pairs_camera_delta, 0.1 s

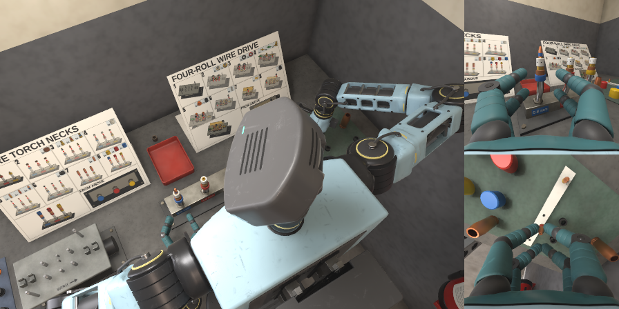R 282 -64 1173, 1 50 87, 52 -75 42, 4, tips 18 -10 130, 19 10 131, -19 6 130, -19 -6 130. L -152 192 1001, -11 -95 30, 99 -11 4, 42, tips 19 29 131, 19 -30 132, -19 -29 131, -19 29 131. Base. Camera 1079, -2 -50 -86

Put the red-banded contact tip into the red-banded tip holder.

R: position x=-22 y=-8 z=-34 rotation rx=-0.5 ry=-5.9 rz=-11.0 grip=-4 thumb thumb_x=+0 thumb_y=+7 thumb_z=-3 index index_x=+0 index_y=-14 index_z=-6 middle middle_x=+0 middle_y=-12 middle_z=-6 ring ring_x=+0 ring_y=+12 ring_z=-6 | L: position x=+0 y=+0 z=+0 rotation rx=+0.0 ry=+0.1 rz=+0.0 grip=-1 thumb thumb_x=+0 thumb_y=+0 thumb_z=+0 index index_x=+0 index_y=+0 index_z=+0 middle middle_x=+0 middle_y=+0 middle_z=+0 ring ring_x=+0 ring_y=+0 ring_z=+0 | base forward=+0 left=+0 turn_left=+0.0
